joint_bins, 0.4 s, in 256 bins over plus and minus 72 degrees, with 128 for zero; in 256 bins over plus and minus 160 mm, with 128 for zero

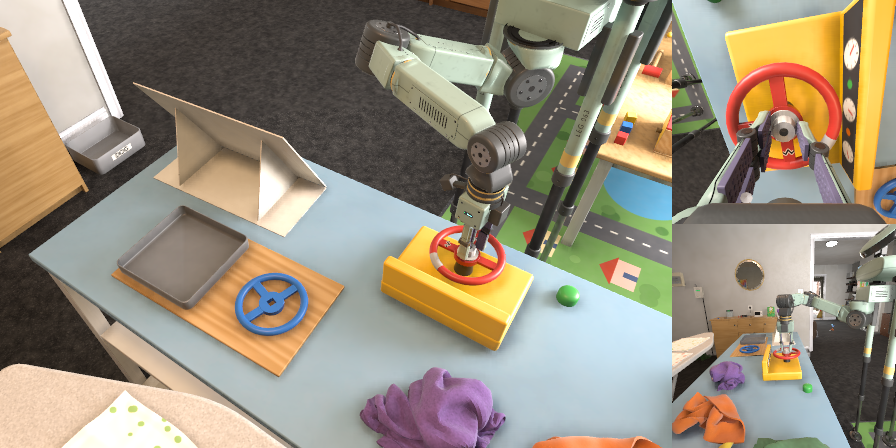R joints 39 108 -83 114 -71 89 165, 632 151 123, 0 0 -100, 100 1 0, 31. Torso joints 614. Base. Camera 1264 410 890, -48 -48 -74, -69 73 -2

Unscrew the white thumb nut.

128 128 128 128 128 128 128 41 128 128 128 128
